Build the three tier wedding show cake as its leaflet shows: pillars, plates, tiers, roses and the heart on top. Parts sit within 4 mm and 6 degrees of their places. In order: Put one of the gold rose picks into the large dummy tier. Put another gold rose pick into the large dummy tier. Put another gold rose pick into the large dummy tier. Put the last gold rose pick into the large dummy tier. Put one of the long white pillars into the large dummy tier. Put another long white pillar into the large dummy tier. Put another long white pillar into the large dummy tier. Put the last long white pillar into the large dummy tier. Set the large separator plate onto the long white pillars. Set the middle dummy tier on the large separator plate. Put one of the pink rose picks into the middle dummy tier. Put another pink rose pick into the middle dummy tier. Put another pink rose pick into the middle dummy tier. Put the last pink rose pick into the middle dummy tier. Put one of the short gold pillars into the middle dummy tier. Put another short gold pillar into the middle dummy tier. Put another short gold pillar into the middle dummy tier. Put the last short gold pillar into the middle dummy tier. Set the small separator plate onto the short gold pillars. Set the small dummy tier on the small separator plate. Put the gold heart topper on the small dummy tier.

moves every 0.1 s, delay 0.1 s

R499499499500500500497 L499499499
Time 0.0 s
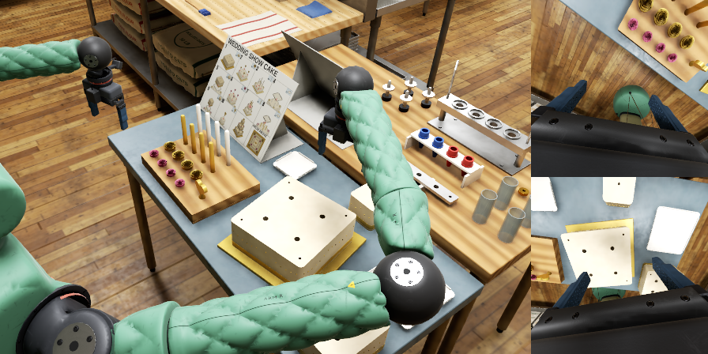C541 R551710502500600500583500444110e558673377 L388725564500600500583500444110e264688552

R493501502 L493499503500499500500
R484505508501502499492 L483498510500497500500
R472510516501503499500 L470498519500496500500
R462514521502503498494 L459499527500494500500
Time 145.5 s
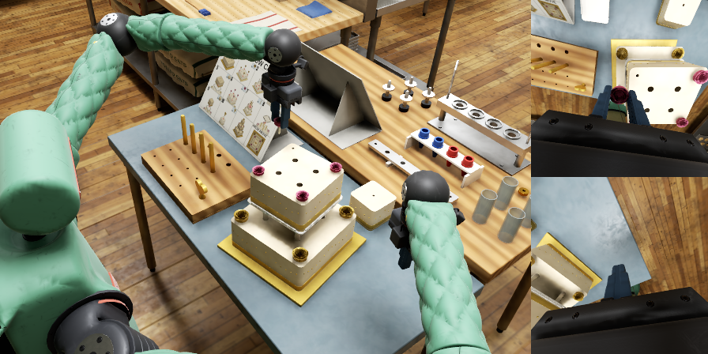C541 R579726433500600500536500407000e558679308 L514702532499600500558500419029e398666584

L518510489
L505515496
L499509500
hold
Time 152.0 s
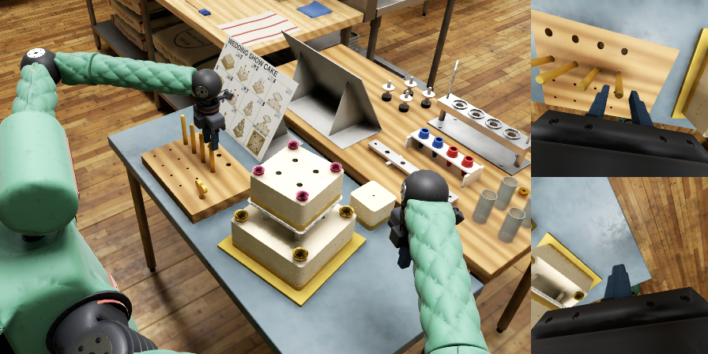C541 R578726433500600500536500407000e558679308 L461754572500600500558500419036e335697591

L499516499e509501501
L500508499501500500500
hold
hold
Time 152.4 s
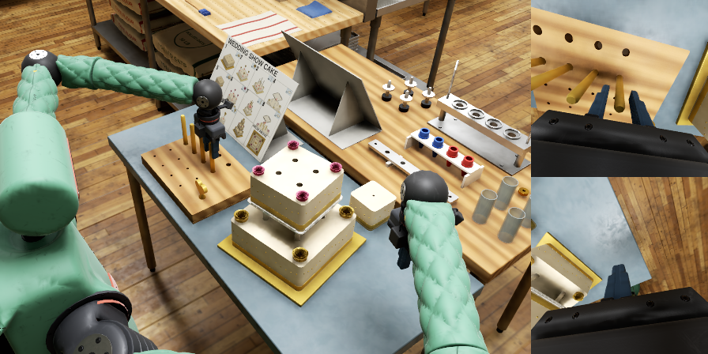C541 R578726433500600500536500407000e558680308 L460761572500600500558500419036e335698591

L499498499500500500464
hold
hold
hold
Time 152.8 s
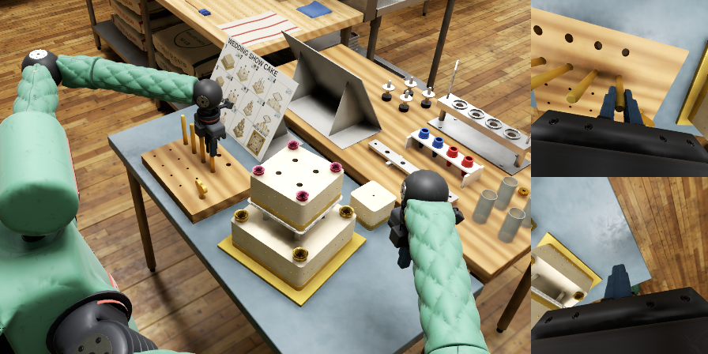C541 R578726433500600500536500407000e558679308 L460760572500600500558500419014e336698591

L500498499
L500488499
L499475499
L500460498
L502450496
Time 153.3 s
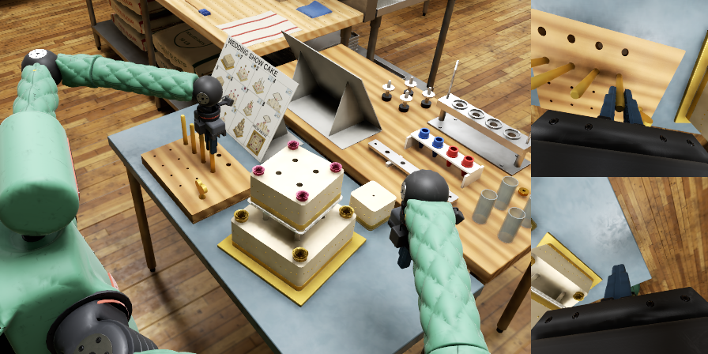C541 R578726433500600500536500407000e558679308 L461756572500600500558500419014e335697591

L506443491e515482502
L511443485e524477502
L517449476
L522456470
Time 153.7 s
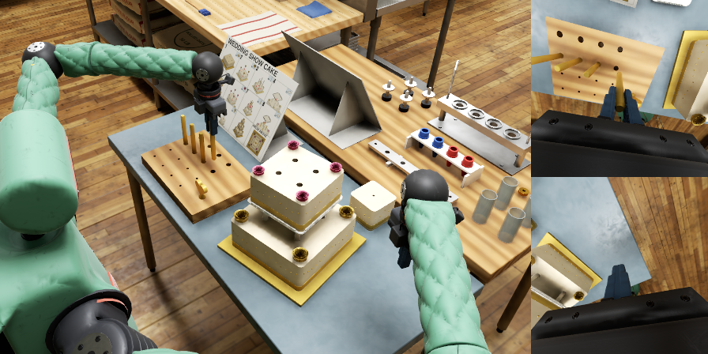C541 R578726433500600500536500407000e558679308 L463735569500600501558500419014e339690591

L526460464
L528465462e546477501
L530466459e549475499
L530467460e549476497
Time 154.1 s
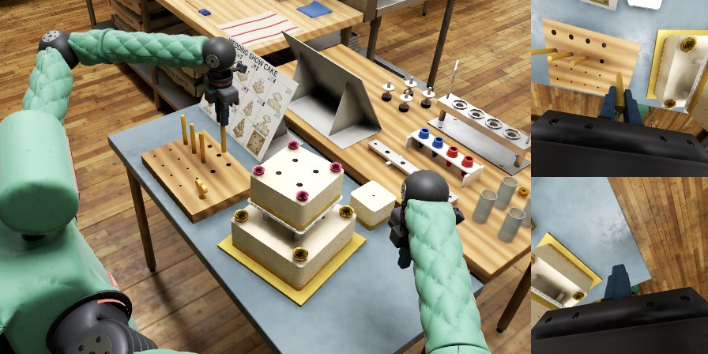C541 R578726433500600500536500407000e558679308 L475717553500600501558501419014e359679592

L529468461e548478495
L529467460e550476492
L529466460e549476490
L529467461e549477488
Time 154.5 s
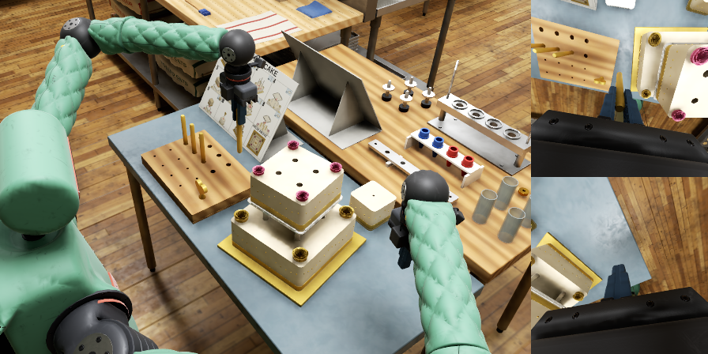C541 R578726433500600500536500407000e558679308 L488704537500600501558501419014e377668589

L529467461e549477486
L528468461e547477484
L529467460e548477481
L528468461e546478479
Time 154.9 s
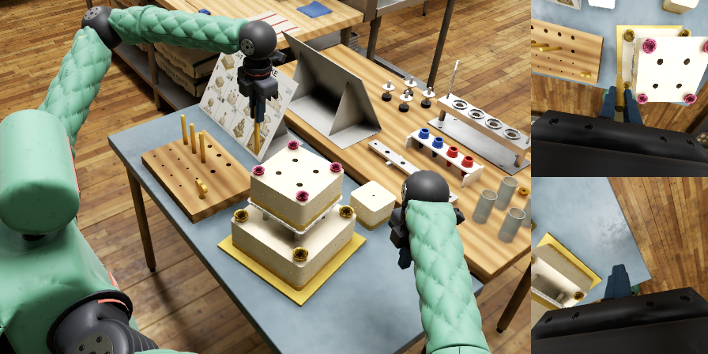C541 R579726433500600500536500407000e558679308 L500691521500600501558501419014e395657582

L529467461e546479477
L529467461e546479475
L529471461e545481473
L530477459e546484472
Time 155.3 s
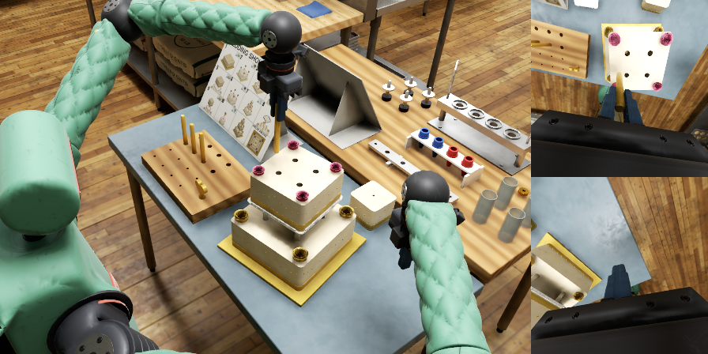C541 R579726433500600500536500407000e558679308 L511680507500600501558501419014e408650575

L526499464e540495478
L521521471e534507486
L511533484e523516496
L504530494e514516501
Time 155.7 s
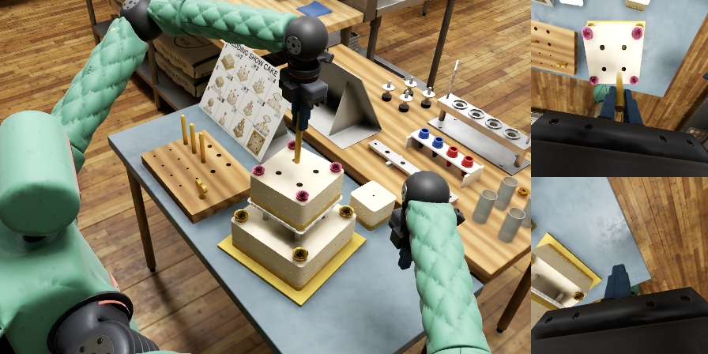C541 R579726433500600500536500407000e558679308 L524681491500600501558501419014e424647566

L499518499
hold
hold
hold
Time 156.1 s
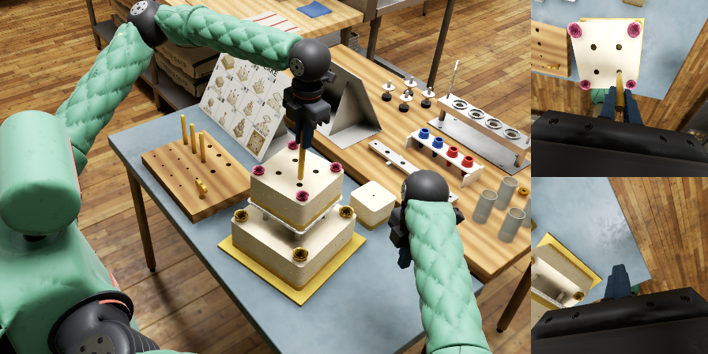C541 R578726433500600500536500407000e558679308 L524688491500600500558500419014e425649566

hold
hold
L498499502
L497499503
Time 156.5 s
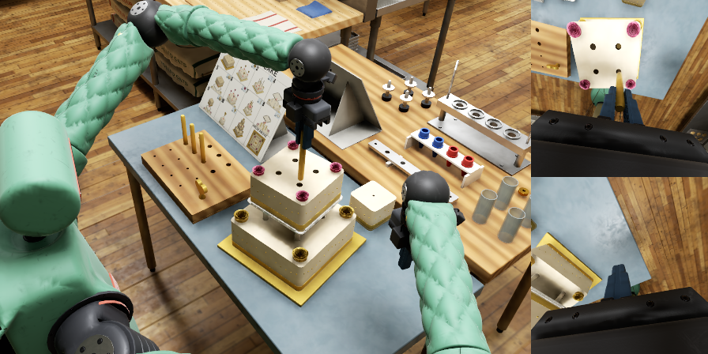C541 R579726433500600500536500407000e558679308 L524688490500600500558500419014e425649566

hold
hold
L498498500
hold
L498499500
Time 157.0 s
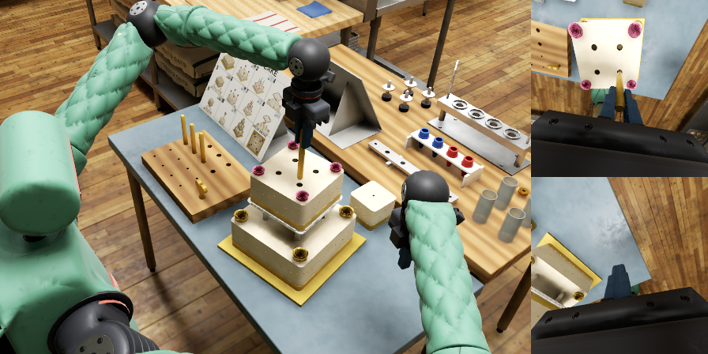C541 R579726433500600500536500407000e558679308 L524688491500600500558500419014e424649567

L498506500
L498512500
L498514500500500499500
L498511500
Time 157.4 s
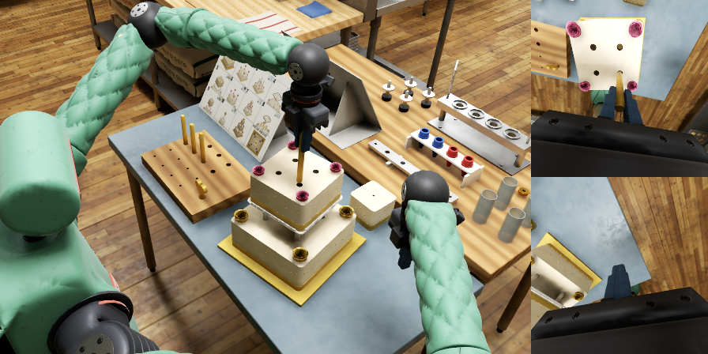C541 R578726433500600500536500407000e558679308 L524691491500600501558500419014e424651567

L498513499
L498517500
L499527500e507514503
L499535501e507517504
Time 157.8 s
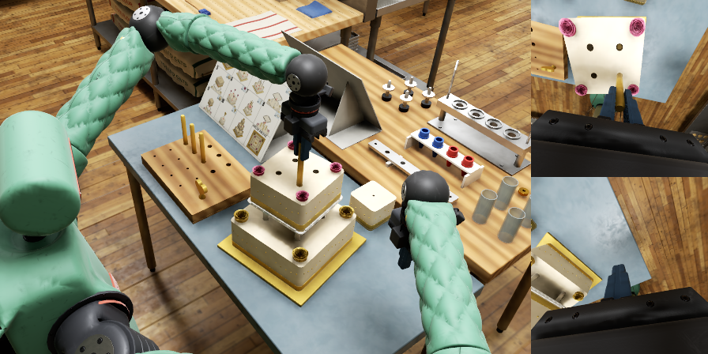C541 R578726433500600500536500407000e558679308 L524698491501600501558500419014e425654569

L498536500
L498532500
L498523500
L498514500
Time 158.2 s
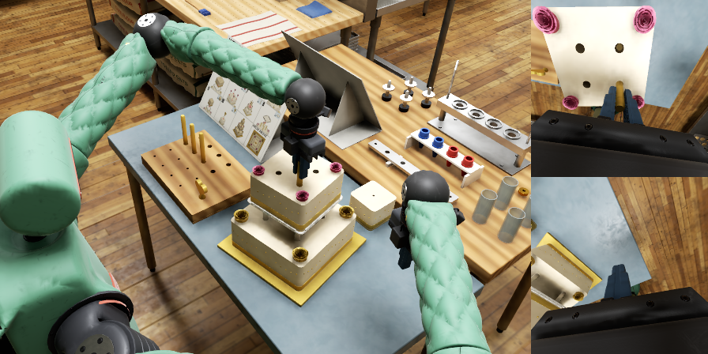C541 R579726433500600500536500407000e558679308 L524713491501600501558500419014e426661571

L498505500
L498501500
hold
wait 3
L499498499
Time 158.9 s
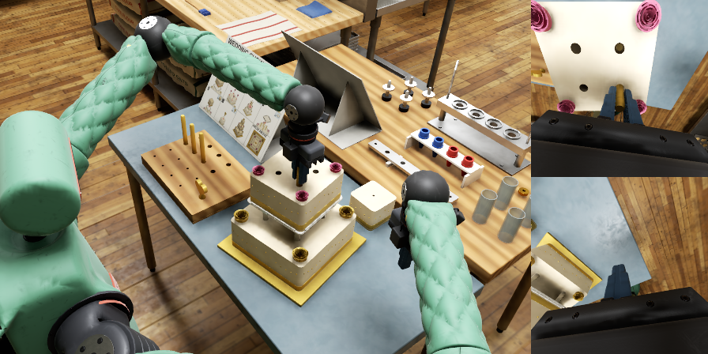C541 R579726433500600500536500407000e558679308 L524715491501600500558500419014e426662572

hold
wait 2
L498499500500500500522
hold
hold
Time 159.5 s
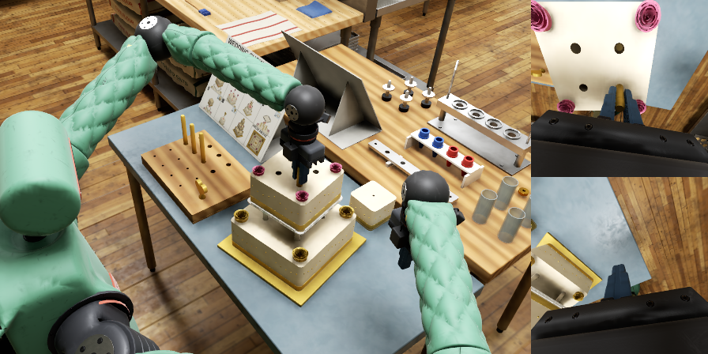C541 R579726433500600500536500407000e558679308 L524715491501600501558500419014e426662571

hold
hold
hold
L499491501
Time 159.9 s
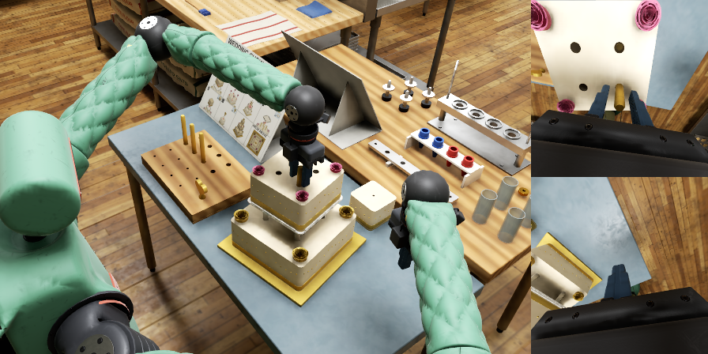C541 R579726433500600500536500407000e558679308 L524715490501600501558500419036e426662571

L499479501
L496467504e498487496
L490458510
L481467522
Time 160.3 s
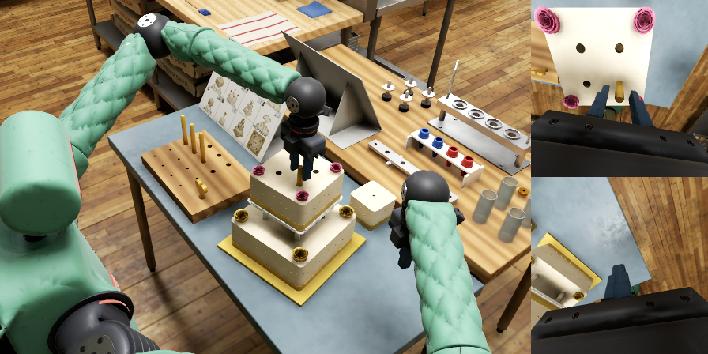C541 R579726433500600500536500407000e558679308 L524709491500600500558500419036e425659571

L471490535
L466510543e462517523
L464517547e457519524
L465518545e458520522
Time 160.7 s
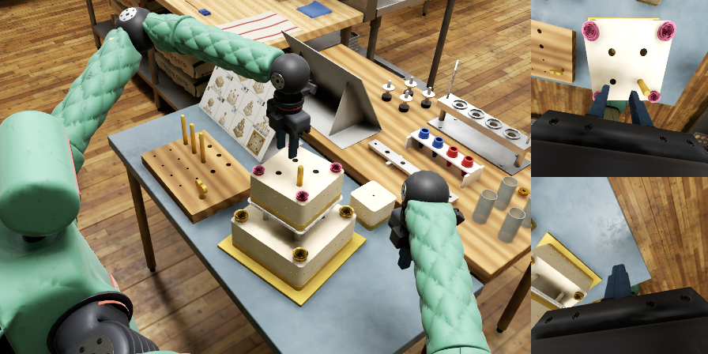C541 R578726433500600500536500407000e558679308 L514703503501600501558500419036e411659577

L465518543e459522520
L465518542e458524518
L465518544e455523516
L465518545e454523514
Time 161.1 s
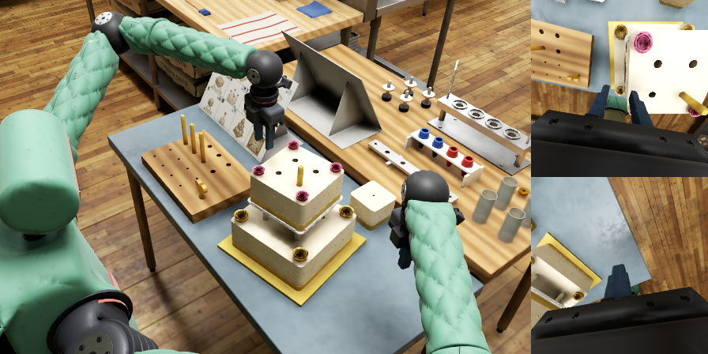C541 R578726433500600500536500407000e558679308 L500710521501600500558500419036e391667586

L464518546e455522511
L464519544e455522509
L465518544
L466517543
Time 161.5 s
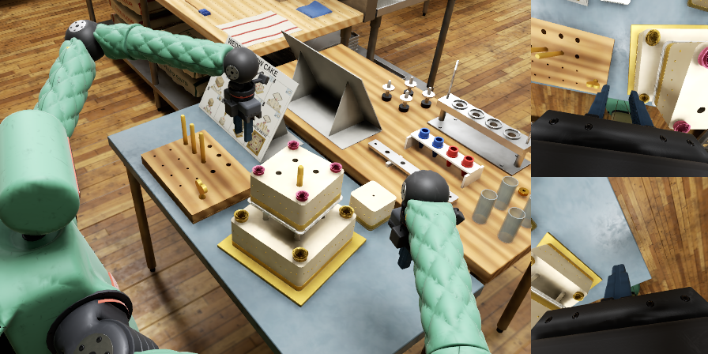C541 R578726433500600500536500407000e558679308 L486719540501600500558500419036e370675591

L466517544500500501500
L465518544e459518500
L465518544
L465517543
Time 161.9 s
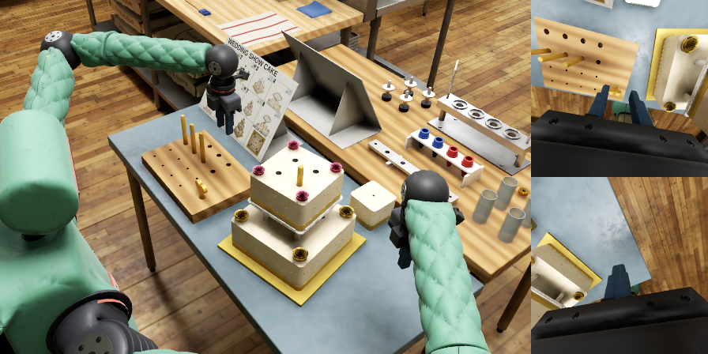C541 R578726433500600500536500407000e558679308 L470727560500600500558500419036e346686592

L464519544
L468521541
L470526539e470514494
L477528529
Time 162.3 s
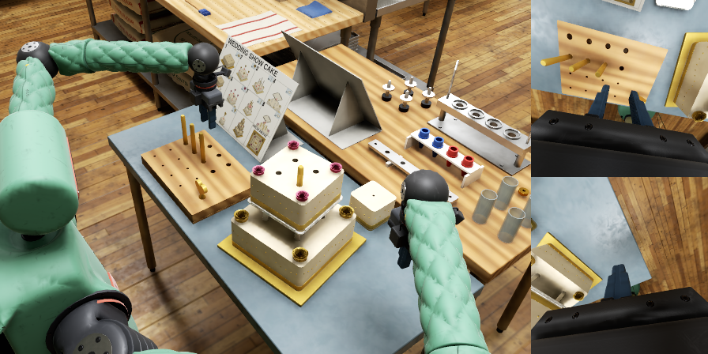C541 R578726433500600500536500407000e558679308 L458735576500600500558500419036e333692590

L487526515
L496519504
L499509500
hold
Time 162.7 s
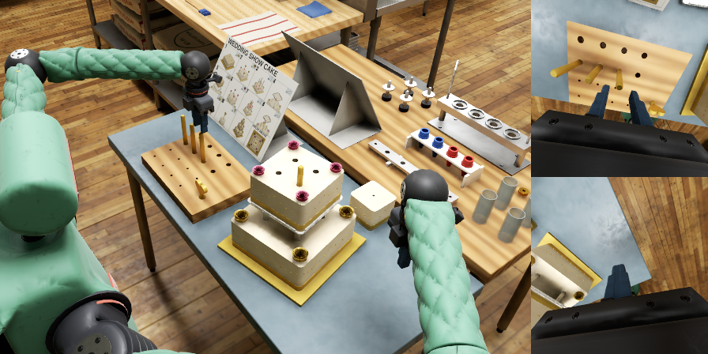C541 R578726433500600500536500407000e558679308 L452746584500600500558500419036e325696588

hold
hold
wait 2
L501499498
hold
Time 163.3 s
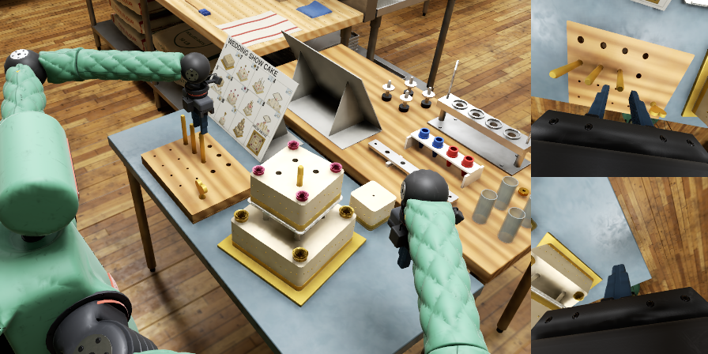C541 R578726433500600500536500407000e558679308 L451746584500600500558500419036e325697588

hold
L500498498
hold
L499500499
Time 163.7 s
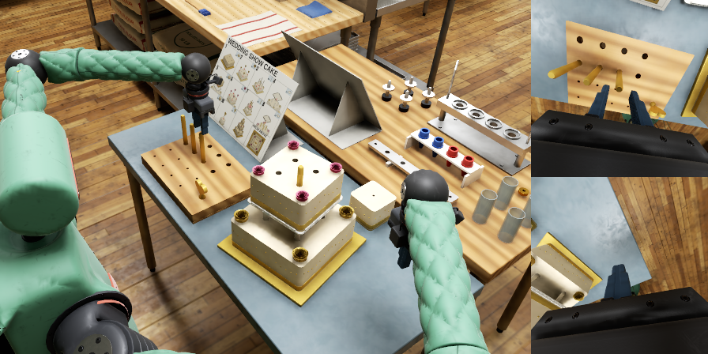C541 R578726433500600500536500407000e558679308 L452746584500600500558500419036e326696588

L499508499
L499517499
L499524499
L499525500
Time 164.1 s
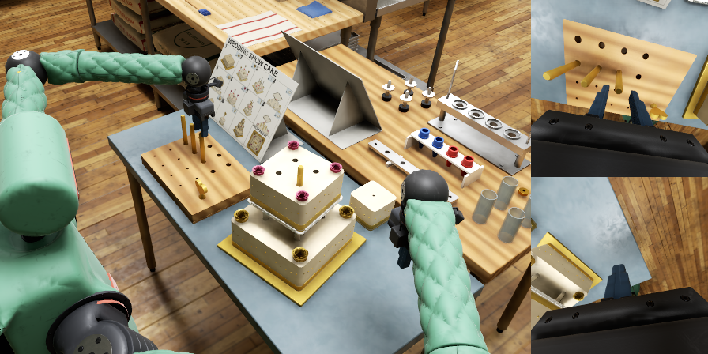C541 R578726433500600500536500407000e558679308 L452751584500600500558500419036e325698588

L500522499
L500514499
L500507499
L499501499
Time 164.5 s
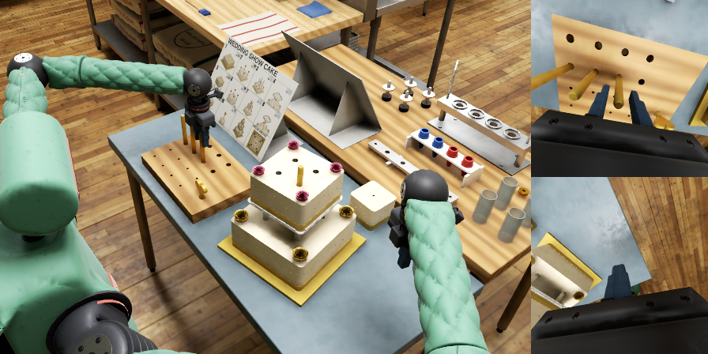C541 R578726433500600500536500407000e558679308 L452760584500600500558500419036e325700588

hold
L499498499500499500464
L500498499
L500498499500500500500
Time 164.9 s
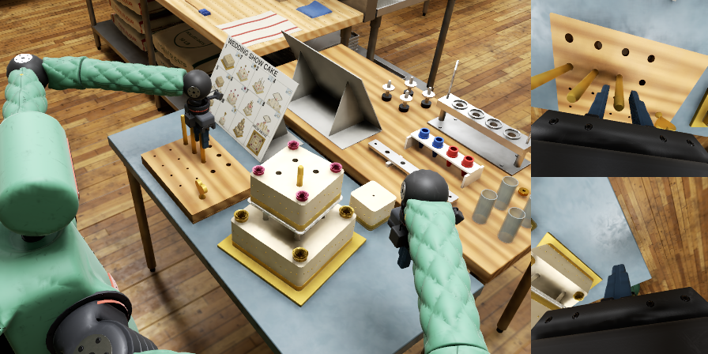C541 R578726433500600500536500407000e558679308 L452760584500600500559500419036e325700588

hold
L500496499
L500486499e505494502
L500473499e506489501
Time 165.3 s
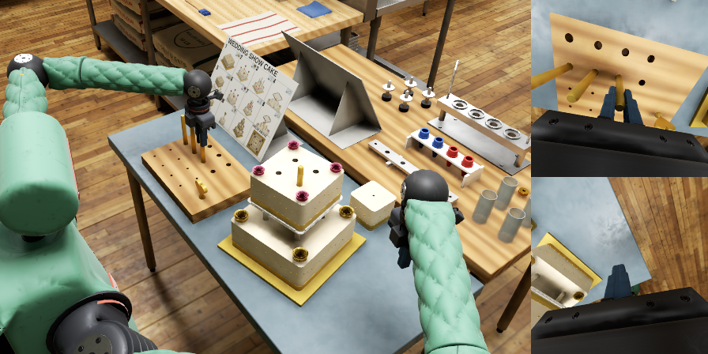C541 R578726433500600500536500407000e558679308 L452760584500600500559500419014e325700588

L500458498
L503449495
L509443490
L515447484
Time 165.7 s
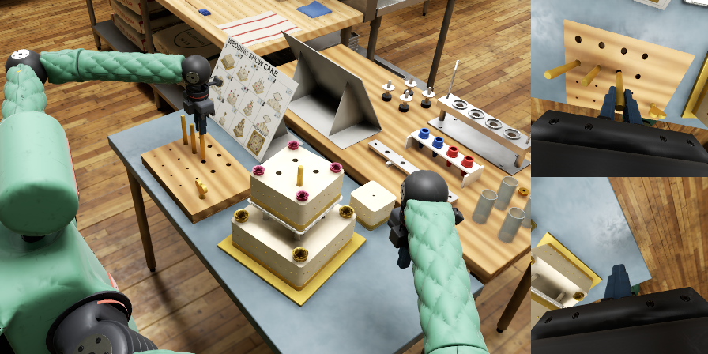C541 R578726433500600500536500407000e558679308 L452745583500600500559500419014e326696588

L523450476e534479507
L528458471e540478507
L533463467e545476506
L535468465e549477504
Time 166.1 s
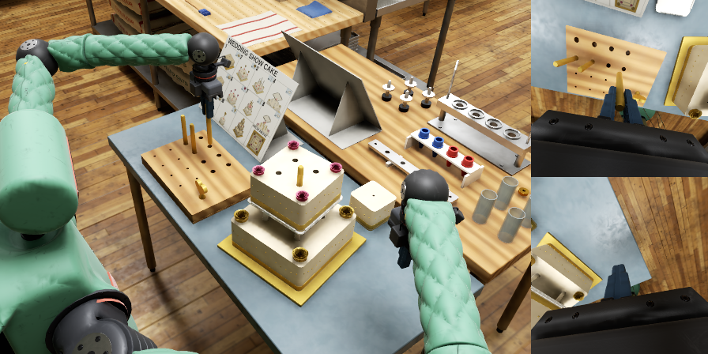C541 R578726433500600500536500407000e558679308 L461725575500600500559500419014e337688590

L535469463e551477502
L536469463e551478501
L536470463e551478499
L535470464e551477496
